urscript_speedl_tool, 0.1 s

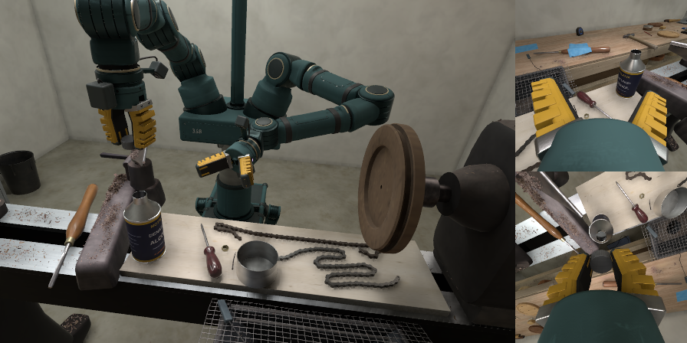R -210 227 487, 1 100 0, 95 -1 -31, 27. L -63 343 557, -50 19 -84, -83 17 53, 87. Camera 517, 3 50 86, 100 -6 0

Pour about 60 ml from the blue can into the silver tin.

speedl(in_tool([-0.004, 0.001, -0.001, 0.00, 0.00, 0.00]), a=5) # right
rq_move(242) # right
speedl(in_tool([-0.064, 0.178, 0.113, 0.00, 0.34, -0.36]), a=5) # left
rq_move(1) # left
